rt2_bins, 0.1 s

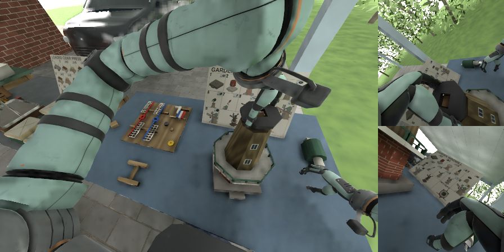R 468 -284 48, 21 34 -92, 88 35 33, 36, tips 12 15 104, 18 63 105, 3 64 105. L 440 -38 346, 0 -3 -100, -86 50 -1, 75, tips 13 3 104, 17 -85 105, 4 -85 105. Base. Head 20 36. Camera 197 28 551, 60 28 -75, 33 -94 -8

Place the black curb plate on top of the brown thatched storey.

0 128 128 128 128 128 128 141 128 128 128 128 128 128 128 128 128 128 128 126 128 128 128 63 128 128 128 128 128 128 128 128 128 128 128 128 128 128
